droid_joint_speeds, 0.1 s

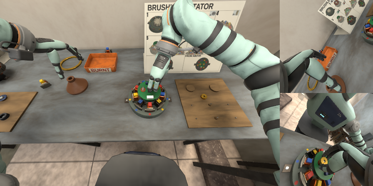R joints 93 43 -51 96 164 -119 -27, 430 -39 949, 0 0 -100, -85 53 0, 18, tips 12 24 104, 21 54 105, 5 55 105. L joints 55 68 5 129 127 -134 89, 463 268 1003, 0 0 -100, -97 26 0, 81, tips 13 10 103, 18 -89 104, 3 -90 105. Torso joints 138. Base. Head 3 41. Camera 216 6 1230, 54 4 -84, 6 -100 -1

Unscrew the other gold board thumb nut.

[-0.07, 0.02, 0.11, 0.08, -0.16, 0.16, 0.16, 0.78, -0.001, -0.022, 0.000, 0.000, 0.019, 0.000, 0.000, 0.021, 0.000, 0.01, 0.01, 0.00, 0.00, 0.01, 0.00, 0.00, 0.00, 0.000, 0.000, 0.000, 0.000, 0.000, 0.000, 0.000, 0.000, 0.000, -0.002, 0.000, 0.000, 0.00, 0.00, 0.00]
